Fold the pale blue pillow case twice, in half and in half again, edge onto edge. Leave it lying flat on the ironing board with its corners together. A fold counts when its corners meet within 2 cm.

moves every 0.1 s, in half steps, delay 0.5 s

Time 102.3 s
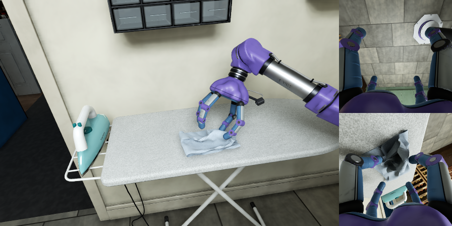C531 R532602394455583468433445451104t500438679i562500679m500562679r439500679 L451566225500600500565500576195t500610679i610500679m500390679r390500679

hold
R500486500t500512500i487500500m500488500r513500500
R500474500
R502478501505492503500t500512500i487500500m500488500r513500500
R502492501512484503500t500512500i487500500m500488500r513500500
R502500501513480504500t500512500i487500500m500488500r513500500
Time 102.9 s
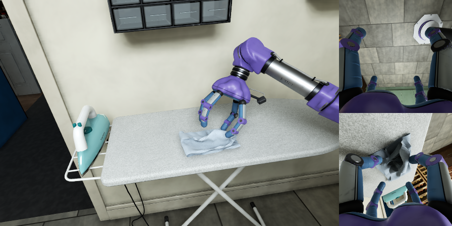C531 R533602395455583468433445451104t500438679i562500679m500562679r439500679 L451566225500600500565500576195t500610679i610500679m500390679r390500679

R502500501513480504500t500512500i487500500m500488500r513500500
R504500502513480504500t500505500i493500499m500489500r507500499
R503500499513480504500t500505500i495500499m500495500r505500499
R503502499513480504500t500501499i497500499m500499499
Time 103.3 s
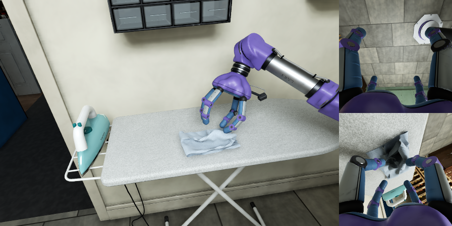C531 R533598395456584469435446447080t500451679i549500679m500550679r451500679 L451566225500600500565500576195t500610679i610500679m500390679r390500679

R502502501513480504500t500508497i489500496m500492496r511500496
R502500501513480506500t500501500i499500500m500499500r501500500
R502500501513482506500t500507497i490500496m500489496r510500496
R504500502513482504500t500513495i483500492m500481492r517500492
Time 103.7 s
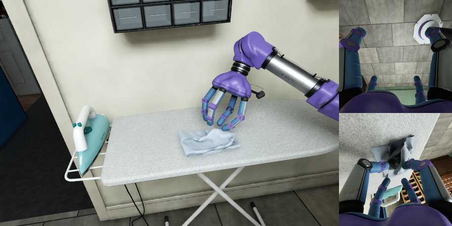C531 R534598396457586471446450433054t500463679i536500679m500536679r464500679 L451566225500600500565500576195t500610679i610500679m500390679r390500679

R504502502515480505500t500498502i504500502m500502502r496500502
R503502499515480505500t500494503i509500504
R503502499513480504500m500513506
R502500501513480504500r494500502
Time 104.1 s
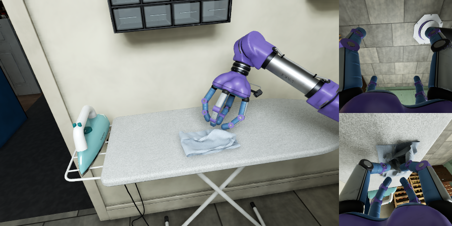C531 R534599396458587472457454422044t500468677i530500677m500532677r471500677 L451566225500600500565500576195t500610679i610500679m500390679r390500679

R502500501512482503500
R502500501507490503500
R502500501504496502500
hold
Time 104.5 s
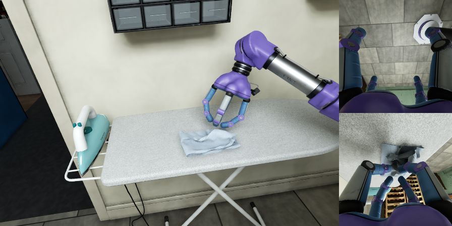C531 R535599396459588476472463411043t500468678i530500678m500530678r470500678 L451566225500600500565500576195t500610679i610500679m500390679r390500679

hold
hold
R491516496
R485534490
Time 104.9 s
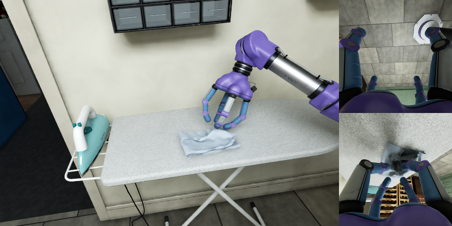C531 R535599396459589478482469407047t500466679i533500679m500533679r466500679 L451566225500600500565500576195t500610679i610500679m500390679r390500679

R483538490
R488532492
R494524495
R499516497
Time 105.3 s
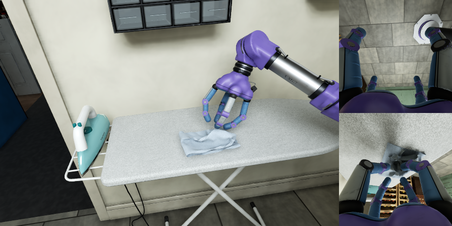C531 R535600396459589478483469406047t500466679i533500679m500533679r466500679 L452566225500600500565500576195t500610679i610500679m500390679r390500679

R500508500
hold
hold
hold
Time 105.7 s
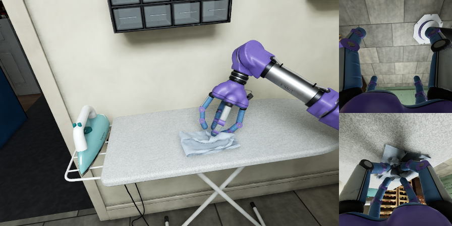C531 R532606394459589478483469407047t500466679i533500679m500533679r466500679 L451566225500600500565500576195t500610679i610500679m500390679r390500679

R502500501t500504500i496500500m500495500r505500500
hold
R504500502t500504500i496500500m500495500r505500500
R504500502t500504500i495500500m500494500r506500500
R503502504t500504500m500495500r505500500
R503502504t500504500i495500500m500494500r506500500
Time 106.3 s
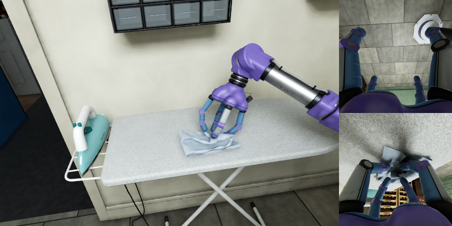C531 R532608394459589478483469407047t500466679i533500679m500533679r466500679 L451566225500600500565500576195t500610679i610500679m500390679r390500679

R504502502t500504500i495500500m500494499r506500499
R504502502t500504500i495500500m500494499r506500499
R504502502t500504500i495500500m500494500r506500500
R504502502t500504500i495500500
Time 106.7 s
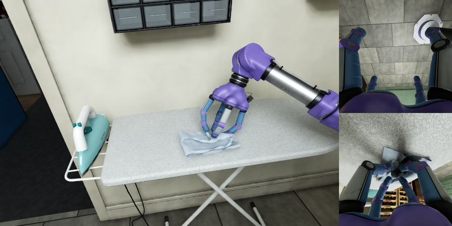C531 R533608395459589478483469407036t500472679i528500679m500527679r473500679 L451566225500600500565500576195t500610679i610500679m500390679r390500679

R504502502t500504500i495500500m500495500r505500500
R504502502t500505500i495500500m500494500r506500500
R504502502t500505500i494500500m500494500r506500500
R504502502t500505500i494500500m500494500r506500500
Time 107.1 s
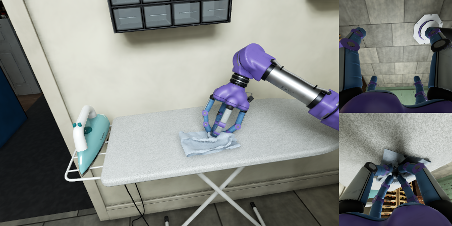C531 R534608395459589478483469407024t500477679i523500679m500521679r479500679 L451566225500600500565500576195t500610679i610500679m500390679r390500679

R504502502t500505500i494500499m500494499r506500499
R504502502t500505500i494500499m500493499r506500499
R503502504t500505500i493500499m500492501r508500501
R503502504t500506500m500491501r508500501
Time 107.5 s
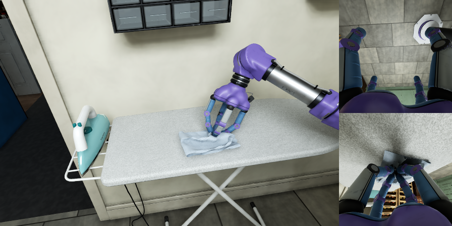C531 R534609396459589478483469407014t500482679i517500679m500515679r485500679 L451566225500600500565500576195t500610679i610500679m500390679r390500679

R502502501t500507499i490499500m500490499r510500499
Rt500509498i489498499
Rt500511499i488498498
Rt500515495i483499492m500483492r516501492
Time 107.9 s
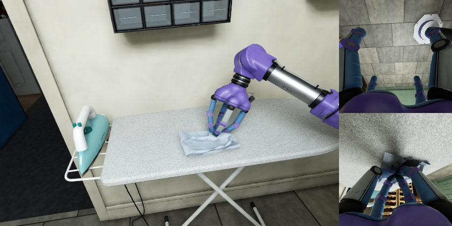C531 R535609396459589478483469407006t500486680i514501680m500512680r489500680 L451566225500600500565500576195t500610679i610500679m500390679r390500679

Rt500525483i462498477m500462477r537500477
Rt500536472i446498460m500445459r554499460
Rt500539469i442498453m501441452r558500453
hold
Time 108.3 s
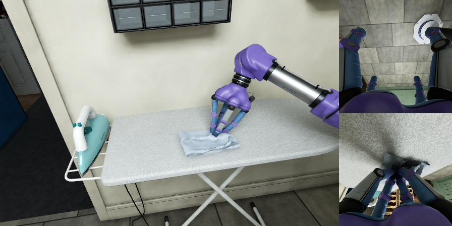C531 R535609396459589478483469407004t500487682i512501684m500511684r490499684 L451566225500600500565500576195t500610679i610500679m500390679r390500679

Rr557501453
hold
R500498500
R500490500
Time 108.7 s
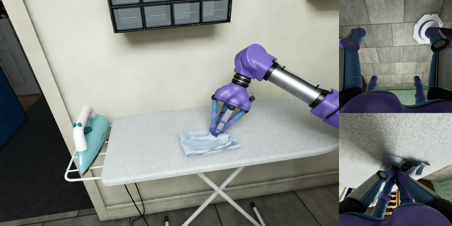C531 R535609396459589478483469407000t500489682i509501683m499509683r491499683 L451566225500600500565500576195t500610679i610500679m500390679r390500679

R501484503
R505478504
R506482505
hold
R502498501
hold
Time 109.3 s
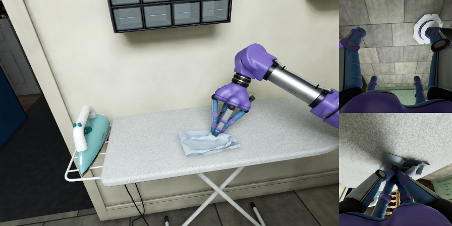C531 R535608396459589478483469407000t500489682i509501683m499509683r492499683 L451566225500600500565500576195t500610679i610500679m500390679r390500679

hold
Rt500533476i449499460m501449459r551501460
Rt500513487i475499481m501475481r525501481
Rt500486497i510499494m501510494r491501494
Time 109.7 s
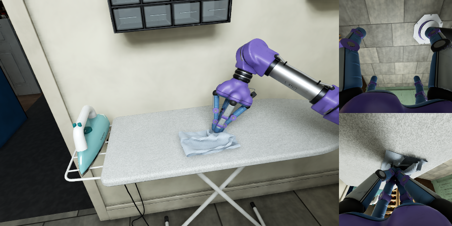C531 R536605397459589478483469407000t500489682i509501683m499509683r492499683 L451566225500600500565500576195t500610679i610500679m500390679r390500679

Rt500481497i524500497m501527498r473502498
Rt500477500i532500498m501527500r468503498
Rt500482500i525500500m500521500r477501500
Rt500492500i510500499m500509499r491500499
Rt500499500
Ri498500500
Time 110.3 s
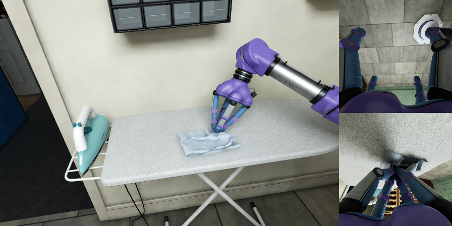C531 R536605397459589478483469407008t500484678i512500680m499511680r490498680 L451566225500600500565500576195t500610679i610500679m500390679r390500679

hold
hold
hold
R500498500
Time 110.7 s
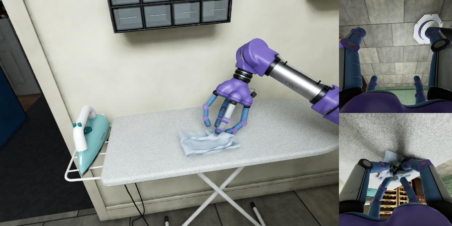C531 R536605397459589478483469407052t500463679i537500678m500535679r464500679 L451566225500600500565500576195t500610679i610500679m500390679r390500679

R501494503
R505490504
R506488505
R506486505
R506486505
R506486505
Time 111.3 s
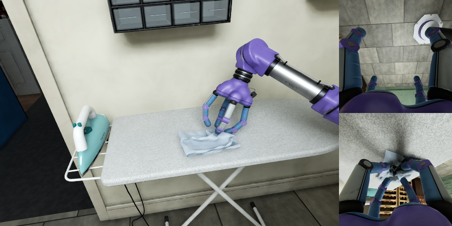C531 R536605397459589478483469407052t500464679i536500679m500536679r464500679 L451566225500600500565500576195t500610679i610500679m500390679r390500679

R506486505
R506486505
R507488503
R504492502
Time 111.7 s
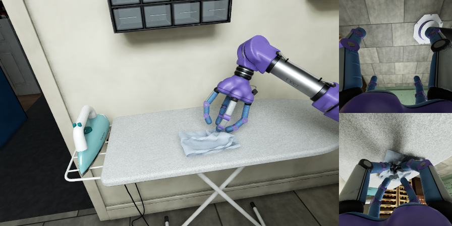C531 R538602398459589478482469407052t500464679i536500679m500536679r464500679 L451566225500600500565500576195t500610679i610500679m500390679r390500679

hold
hold
hold
hold
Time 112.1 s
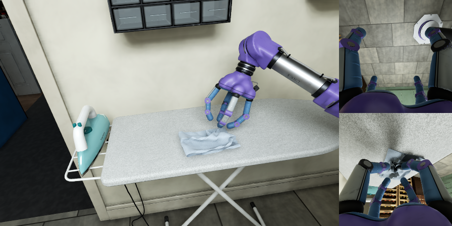C531 R539600399459589478483469406052t500464679i536500679m500536679r464500679 L451566225500600500565500576195t500610679i610500679m500390679r390500679

hold
R499500497495506497500t500488500i512500500m500512500r488500500
R495498496489512495500t500476500i524500500m500524500r476500500
R494498495486516493500t500476500i524500500m500525500r476500500
R492496494486516493500i517500500m500517500
R494496495487514494500
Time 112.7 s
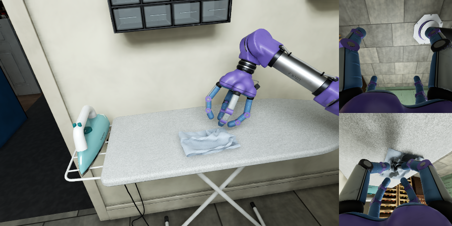C531 R539599399459589478483469407052t500464679i536500679m500536679r464500679 L451566225500600500565500576195t500610679i610500679m500390679r390500679

R494498495487514494500
R494498495487516494500r499500500
R494498495487516494500
R494498495487514496500
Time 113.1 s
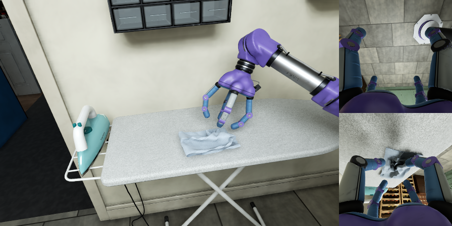C531 R538598398460588475473463411096t500442679i557500679m500557679r443500679 L451566225500600500565500576195t500610679i610500679m500390679r390500679

R494498495485514495500
R494498495486514493500
R494496495487514494500
R495498496487514494500
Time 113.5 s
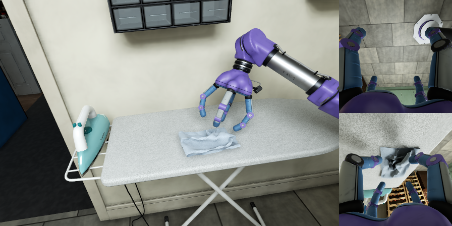C531 R537598397461588472463457418103t500439679i561500679m500561679r439500679 L451566225500600500565500576195t500610679i610500679m500390679r390500679

R495498496487516494500
R494498495487516494500
R493500492487514494500
R491512491
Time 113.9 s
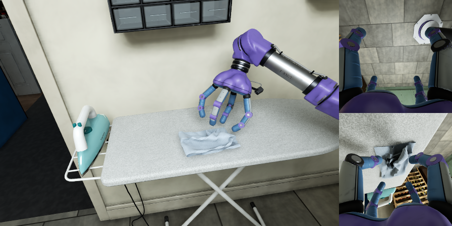C531 R536597396461586466452450428103t500439679i562500679m500561679r439500679 L451566225500600500565500576195t500610679i610500679m500390679r390500679

R490524489
R488526488
R490520489
R495514493
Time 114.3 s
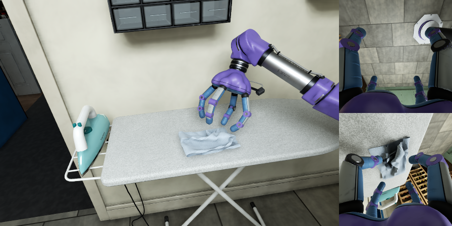C531 R534597394461584463442446439103t500439679i562500679m500561679r439500679 L451566225500600500565500576195t500610679i610500679m500390679r390500679

R499510497
hold
hold
R498500499
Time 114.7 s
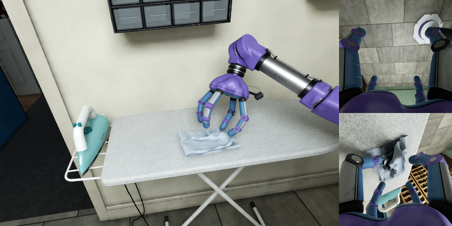C531 R533600392461584462440445441103t500439679i562500679m500561679r439500679 L451566225500600500565500576195t500610679i610500679m500390679r390500679

hold
hold
hold
hold
